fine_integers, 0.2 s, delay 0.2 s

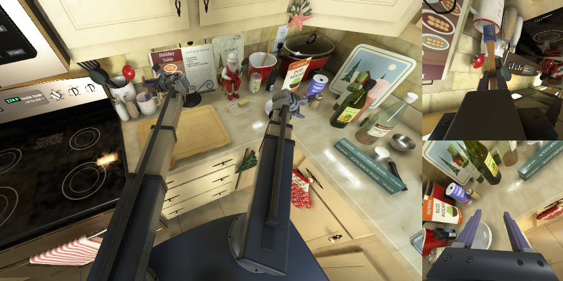R 442 -683 197, 7 -78 -62, -74 37 -56, 52. L 852 -23 262, 73 58 -34, -67 70 -25, 16. Camera 29 -30 797, 55 -23 -80, -39 -92 0
44180,-68334,19670,10948,-23407,11817,5200,85234,-2266,26186,-8731,17231,2718,1591

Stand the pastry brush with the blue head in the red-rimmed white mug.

44186,-68344,19662,10946,-23410,11817,5200,90858,-2623,26439,-6809,18101,4435,18
